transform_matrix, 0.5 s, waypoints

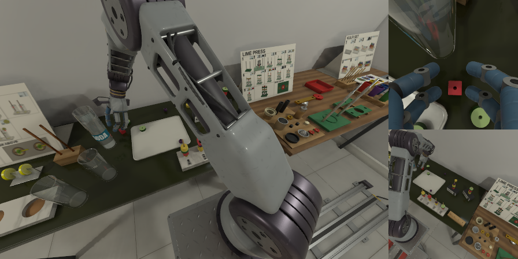R 845 359 61, -23 41 -88, 87 49 0, 34, tips 18 -25 147, 18 25 147, -18 24 146, -18 -25 147. Base. Head -21 48. Camera 305 162 519, 62 -24 -75, -36 -93 0
matrix: -0.430 0.873 -0.229 0.845 0.771 0.487 0.409 0.359 0.469 -0.001 -0.883 0.061; gripper: 0.034; thumb: 0.018 -0.025 0.147; index: 0.018 0.025 0.147; middle: -0.018 0.024 0.146; ring: -0.018 -0.025 0.147
base: 0.000 0.000 0.000
head: -0.369 0.844

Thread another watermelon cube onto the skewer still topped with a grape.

matrix: -0.410 0.886 -0.217 0.846 0.782 0.464 0.415 0.360 0.468 0.001 -0.883 0.050; middle: -0.018 0.025 0.146; ring: -0.018 -0.024 0.146
